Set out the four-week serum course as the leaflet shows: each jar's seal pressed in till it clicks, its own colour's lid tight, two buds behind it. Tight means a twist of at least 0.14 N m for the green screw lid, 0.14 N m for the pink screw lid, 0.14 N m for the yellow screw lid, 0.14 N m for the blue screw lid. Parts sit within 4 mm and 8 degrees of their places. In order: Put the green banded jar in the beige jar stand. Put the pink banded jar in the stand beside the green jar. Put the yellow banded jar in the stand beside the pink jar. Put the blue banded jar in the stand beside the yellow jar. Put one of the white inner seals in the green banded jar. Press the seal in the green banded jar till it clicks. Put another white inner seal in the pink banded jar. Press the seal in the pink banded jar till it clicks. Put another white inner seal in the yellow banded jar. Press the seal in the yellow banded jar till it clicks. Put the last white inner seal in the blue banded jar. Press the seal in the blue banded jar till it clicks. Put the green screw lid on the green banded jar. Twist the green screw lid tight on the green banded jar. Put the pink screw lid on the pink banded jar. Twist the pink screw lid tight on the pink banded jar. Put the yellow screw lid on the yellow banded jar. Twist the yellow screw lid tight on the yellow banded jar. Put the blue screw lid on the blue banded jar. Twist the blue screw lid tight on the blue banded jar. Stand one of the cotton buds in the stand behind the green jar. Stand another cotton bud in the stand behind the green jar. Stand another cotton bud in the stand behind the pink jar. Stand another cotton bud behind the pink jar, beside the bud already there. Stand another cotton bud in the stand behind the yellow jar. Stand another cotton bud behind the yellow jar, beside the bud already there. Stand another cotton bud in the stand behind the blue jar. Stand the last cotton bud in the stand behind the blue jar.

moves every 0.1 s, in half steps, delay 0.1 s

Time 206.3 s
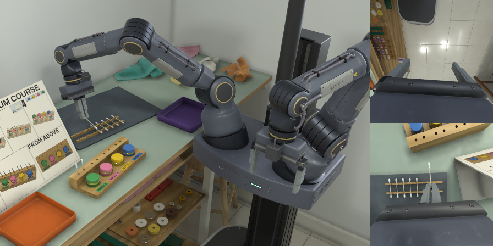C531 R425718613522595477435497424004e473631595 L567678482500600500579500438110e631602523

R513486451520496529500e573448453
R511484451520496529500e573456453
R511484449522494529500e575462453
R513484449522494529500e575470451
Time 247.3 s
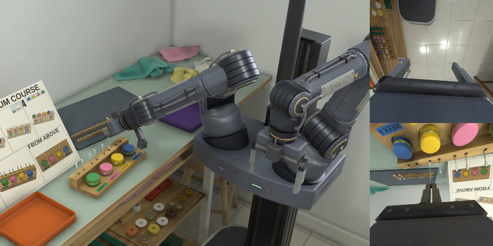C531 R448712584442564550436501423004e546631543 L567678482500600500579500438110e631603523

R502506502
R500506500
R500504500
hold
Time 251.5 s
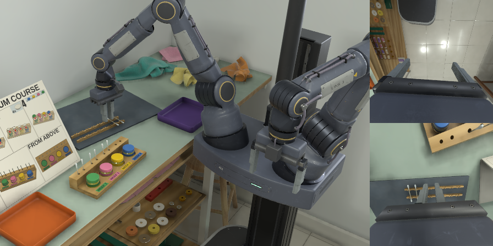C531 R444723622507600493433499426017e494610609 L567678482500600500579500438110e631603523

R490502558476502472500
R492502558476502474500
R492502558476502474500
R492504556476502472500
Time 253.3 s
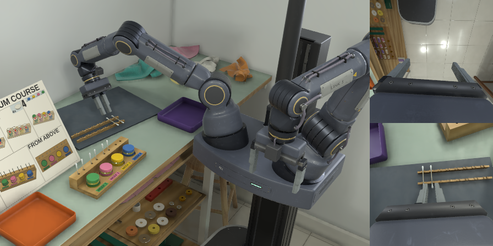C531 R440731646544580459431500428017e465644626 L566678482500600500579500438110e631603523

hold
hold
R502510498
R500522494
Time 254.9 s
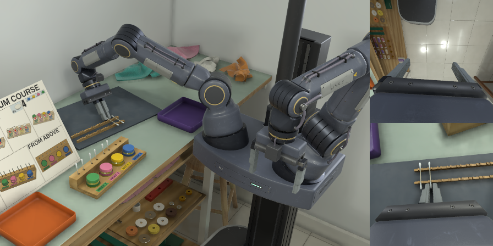C531 R440737645543580459431500428005e463647626 L567678482500600500579500438110e631603523

hold
R502494500
R502474500
R502446500
R506422492
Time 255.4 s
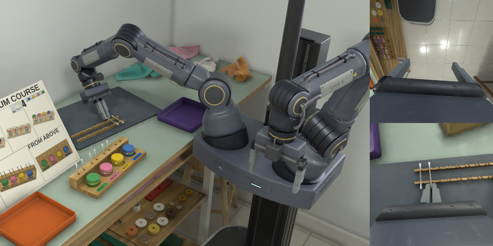C531 R439735645543580459431500428004e464646626 L566678482500600500579500438110e631603523

R511412483
R512434475509500509500
R510462471521500521500
R510478467526500526500e561420454
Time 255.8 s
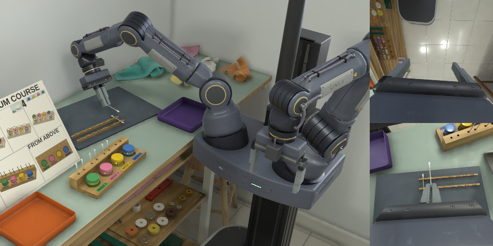C531 R441720642541583461431500428004e471633622 L567678482500600500579500438110e631603523

R513482461526500528500e569422458
R513486459526500528500
R515486459528500528500
R515488457528500528500
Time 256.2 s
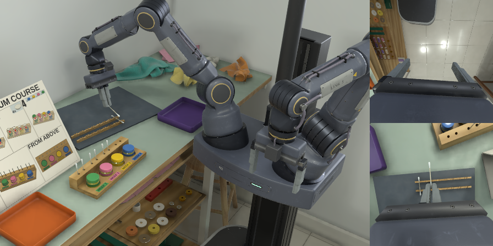C531 R443716634523595479431500428004e485616614 L567678482500600500579500438110e631602523

R513488455528500528500
R513488455528500528500
R513488455526500526500
R513488455526500526500
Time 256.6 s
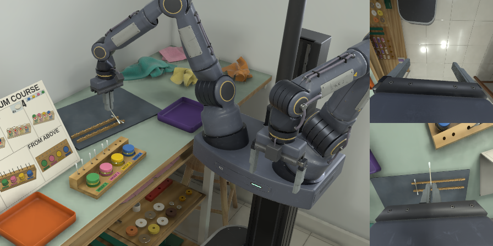C531 R445714624503600500430502428004e503605614 L567678482500600500579500438110e631602523

R513486455526502528500
R511484455526502528500
R511484455528500528500
R511486455528500528500
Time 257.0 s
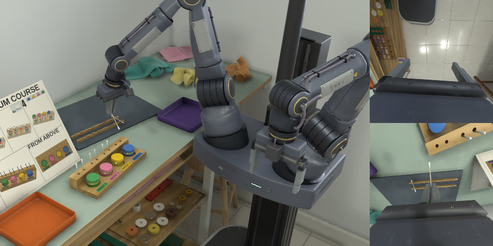C531 R448711614483597520430502429004e513602619 L567678482500600500579500438110e631602523

R509484452526500530500
R511480453526502530500
R515480455526502528500
R517480455526500528500e533506398
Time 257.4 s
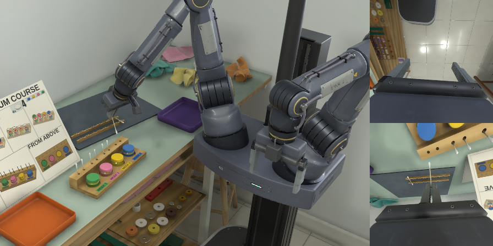C531 R449708604464585539429502429004e516600607 L567678482500600500579500438110e631602523

R515484459526500528500e535514394
R512502469521502521500e527522395
R510520477513502513500e516528407
R505524488506500506500
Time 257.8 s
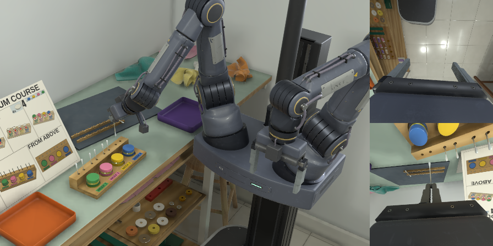C531 R452706594449567554428502430004e523603584 L567678482500600500579500438110e631602523

R502518498
R502508502
hold
hold
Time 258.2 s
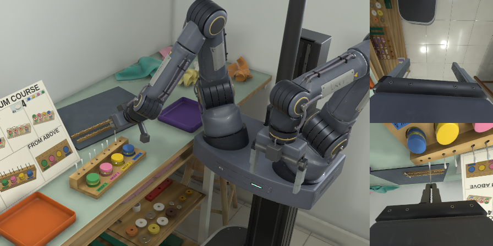C531 R453710593447564556428502430004e524606575 L567678482500600500579500438110e631602523

hold
hold
R500500502
R498500502
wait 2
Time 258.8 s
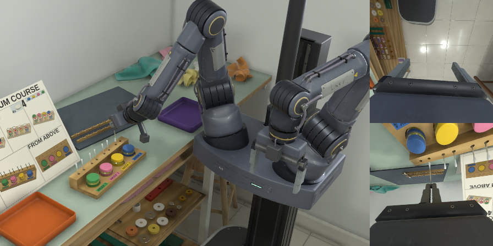C531 R452710593447564556428502430004e523607575 L567678482500600500579500438110e631602523

hold
R502504500
R502510500
R502512500
R500510502
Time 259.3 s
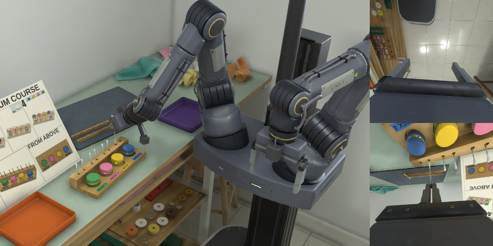C531 R453711592447564556428502430004e523607574 L567678482500600500579500438110e631602523

R500508504
R500506504
R502506502
R502506500
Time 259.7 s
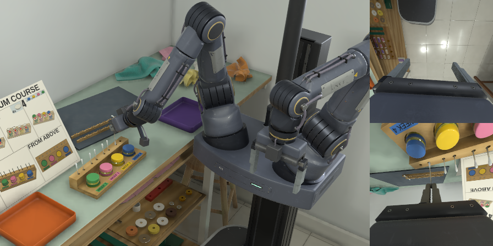C531 R452713593447564556428502430004e523609571 L567678482500600500579500438110e631602523

hold
hold
hold
R500510502
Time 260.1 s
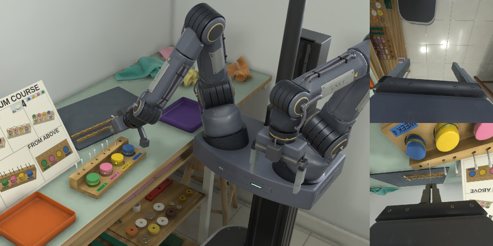C531 R453714592447564556428502430004e523609570 L567678482500600500579500438110e631602523

R498524502498500498500
R500530502
R500526502498500498500
R502518502
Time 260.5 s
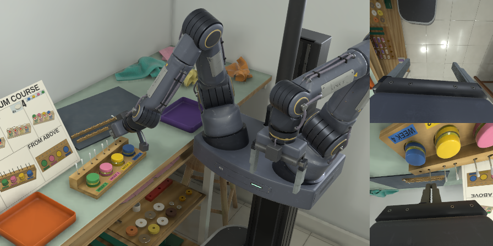C531 R452719592448565555428502430004e521612566 L567678482500600500579500438110e631602523

R502512502
hold
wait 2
R500500502500500500514
R500500502500500500509
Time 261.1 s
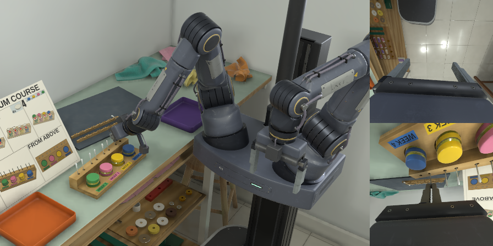C531 R452721593448566555428502430004e520614564 L567678482500600500579500438110e631602523

hold
hold
hold
hold
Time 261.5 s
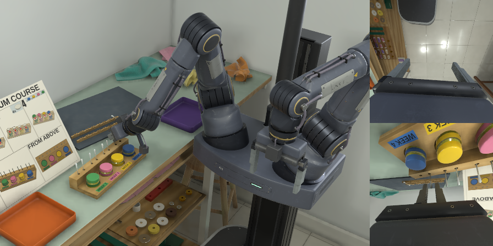C531 R452721593448566555428502430016e520614564 L567678482500600500579500438110e631602523

R504494498
R510486493
R517480489
R519476485
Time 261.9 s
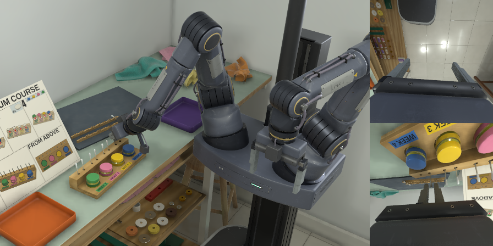C531 R453720592448566555428502430013e521613565 L567678482500600500579500438110e631602523

R514482495496500496504
R503496516487500487500
R493506540481500481500
R491510554477500477500
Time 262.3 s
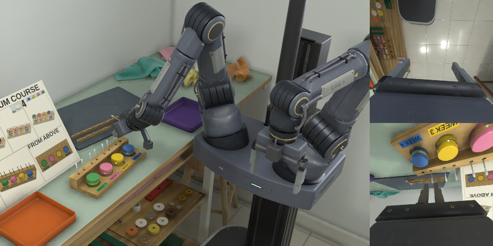C531 R455717592453572550429502430013e519606578 L567678482500600500579501438110e631602523

R490510556474500474500
R489510551474500474500
R489510551474500474500
R489510551474500474500
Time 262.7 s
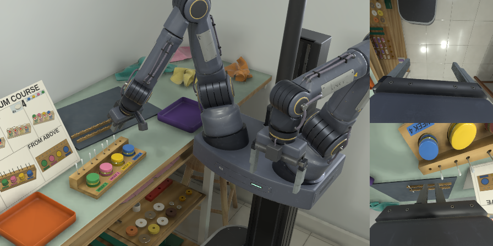C531 R453720604468588535429502430017e510603603 L567678482500600500579500438110e631602523

R491508552476500474500
R493504552476500474500
R495502554474498474500
R494504556474498474500
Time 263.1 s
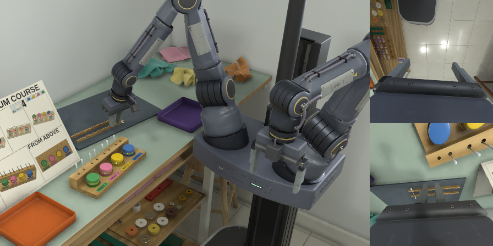C531 R451721613484597520429502430017e508603614 L567678482500600500579500438110e631602523

R493504554474498474500
R491504554474498472500
R491504552474500474500
R491504552474500474500
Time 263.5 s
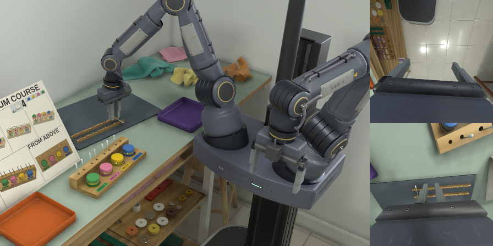C531 R449722625503600500430502429017e501607617 L567678482500600500579500438110e631602523

R491502552474498474500
R491502554474498474500
R491502554473500476500
R490500556474500474500
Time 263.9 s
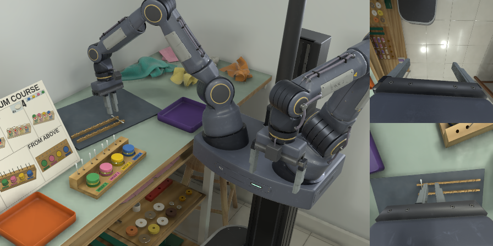C531 R447723637524594478431501428017e482620620 L567678482500600500579500438110e631602523

R493502552474500474500
R493508546476500474500
R496518536481500481500
R500532526489500489500
